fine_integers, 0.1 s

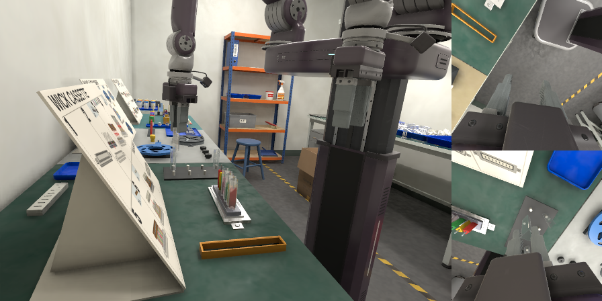R 401 -233 153, 1 0 -100, 22 -98 0, 18. L 267 191 232, 0 0 -100, -100 -8 0, 50. Base. Camera 746 456 284, -58 -78 -24, -81 59 6
40132,-23306,15259,31202,3409,125,1774,26676,19102,23220,-23100,21267,14,5025,0,0,0

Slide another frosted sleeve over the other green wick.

39654,-20467,16277,30792,5977,-14,1470,26719,19108,23215,-23106,21274,-6,5025,0,-3,-1
